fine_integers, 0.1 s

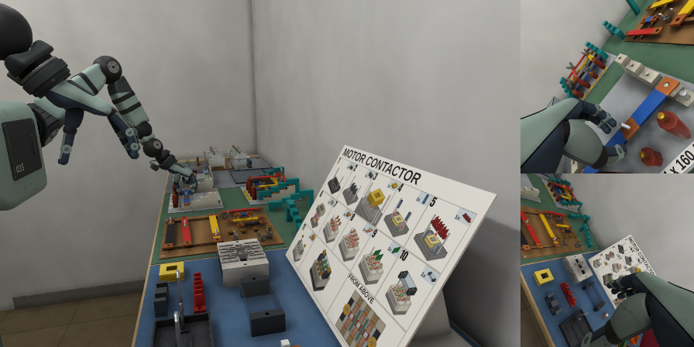R 369 -294 304, -1 0 -100, 95 30 -1, 81, tips 13 -10 103, 18 89 104, 3 90 105, -11 90 102. L 462 410 34, 3 2 -100, -100 -5 -3, 25, tips 13 -20 104, 20 -58 105, 6 -58 106, -8 -34 52. Base. Camera 528 -876 394, 16 96 -23, 98 -17 -4
36905,-29354,30403,-18554,-25285,49,8060,1253,-1037,10328,1775,8899,10427,330,8962,10528,-1055,8990,10218,46227,41024,3400,-22523,21428,-154,2541,1270,-1988,10430,2034,-5769,10525,571,-5810,10553,-813,-3400,5237,0,0,0

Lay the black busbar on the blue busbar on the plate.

36870,-29386,30402,-18554,-25286,19,8060,1251,-1033,10330,1776,8897,10428,329,8961,10529,-1056,8988,10219,46022,39078,6559,-22530,21427,-152,2545,1286,-1954,10432,2032,-5752,10524,514,-5795,10551,-814,-3406,5480,8,2,-1
